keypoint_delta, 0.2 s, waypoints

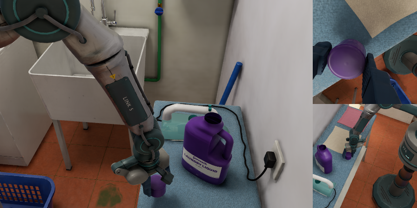R -20 735 460, 1 100 0, -85 1 -53, 58. Camera 808, 0 65 76, 100 0 0

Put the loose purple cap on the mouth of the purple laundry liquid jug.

R509448501484501504514501495
